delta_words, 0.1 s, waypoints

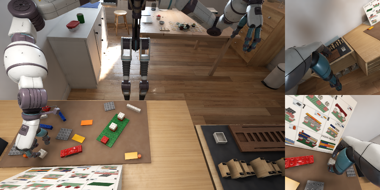R -433 676 248, 2 100 0, -33 0 -94, 20, tips 21 30 153, 22 86 155, 9 54 93. L 552 336 721, 0 100 0, -6 0 100, 119, tips 21 13 152, 30 -130 154, 6 -130 154. Base. Camera 748, 4 74 67, 100 -6 0

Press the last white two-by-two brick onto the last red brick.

R left 15 down 16 near 6 cw 4 tipleft 1 close 1t500501500i500500500m500501500 L near 1 tipaway 0 B500499500
